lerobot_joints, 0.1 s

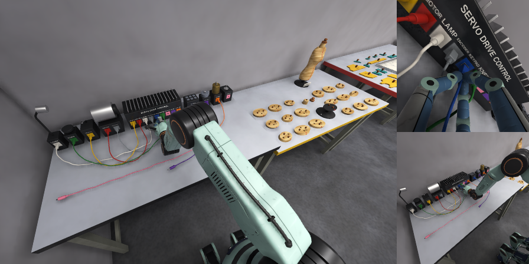R joints -15 59 87 16 -54 58, 740 158 47, 98 4 -20, 11 -92 37, 2, tips 0 -10 148, 7 4 147, -8 6 148. Torso joints 255. Base. Camera 44 181 681, 62 -24 -75, -37 -93 0
{"j1.pos": -15.1, "j2.pos": 58.6, "j3.pos": 86.6, "j4.pos": 15.7, "j5.pos": -53.7, "j6.pos": 58.3, "grip.pos": 2, "thumb_x.pos": 0.0, "thumb_y.pos": -9.8, "thumb_z.pos": 147.7, "index_x.pos": 6.6, "index_y.pos": 4.2, "index_z.pos": 147.1, "middle_x.pos": -8.3, "middle_y.pos": 5.5, "middle_z.pos": 147.9, "t1.pos": 254.9, "forward.pos": 0.0, "left.pos": 0.0, "turn_left.pos": 0.0}

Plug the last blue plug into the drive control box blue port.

{"j1.pos": -15.0, "j2.pos": 59.4, "j3.pos": 84.6, "j4.pos": 15.7, "j5.pos": -52.6, "j6.pos": 58.0, "grip.pos": 0, "thumb_x.pos": 0.0, "thumb_y.pos": -0.8, "thumb_z.pos": 143.7, "index_x.pos": 6.6, "index_y.pos": 0.4, "index_z.pos": 147.8, "middle_x.pos": -1.3, "middle_y.pos": -3.5, "middle_z.pos": 142.9, "t1.pos": 254.9, "forward.pos": 0.1, "left.pos": 0.0, "turn_left.pos": 0.0}
